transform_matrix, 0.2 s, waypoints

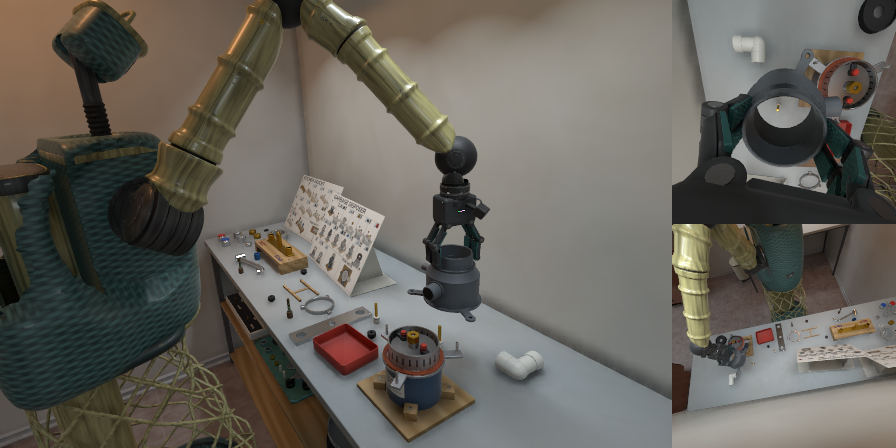R 559 -600 292, 0 0 -100, -88 47 0, 87. Base. Camera -192 -1018 667, 65 69 -32, 71 -70 -7
matrix: -0.471 -0.882 0.000 0.559 -0.882 0.471 0.001 -0.600 -0.001 0.001 -1.000 0.292; gripper: 0.087
base: 0.000 0.000 0.000

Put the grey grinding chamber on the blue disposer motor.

matrix: -0.471 -0.882 -0.001 0.562 -0.882 0.471 -0.001 -0.599 0.002 0.000 -1.000 0.293; gripper: 0.070
base: 0.000 0.000 -0.102
